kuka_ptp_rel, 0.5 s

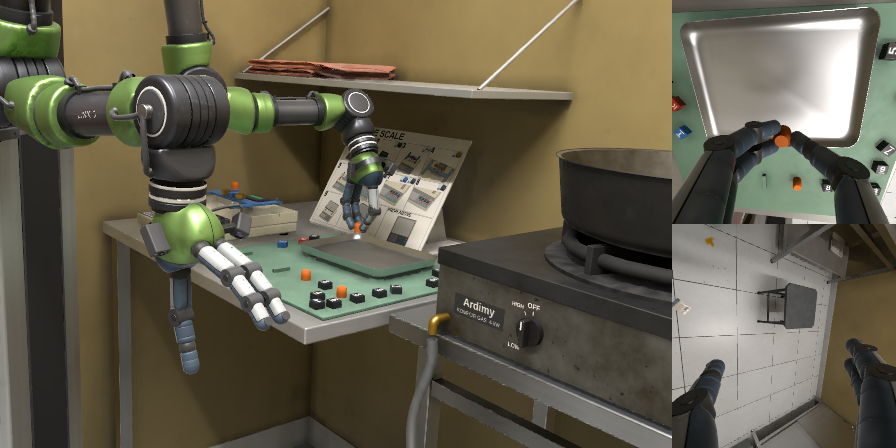R joints 35 -22 118 0 -100 0, 336 -398 148, 48 -34 -81, 66 -47 58, 126, tips 0 -75 146, 12 74 147, -12 74 147. L joints 36 0 91 35 -89 94, 425 402 101, -5 6 -100, 64 -77 -8, 9, tips 0 14 145, 12 -12 146, -12 -12 146. Torso joints 843. Base. Camera 498 -1076 423, -8 97 -21, 99 9 5

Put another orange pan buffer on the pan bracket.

L: PTP_REL {A1 21.57, A2 2.44, A3 0.56, A4 0.06, A5 -2.74, A6 1.69}
L: GRIP(0.0)
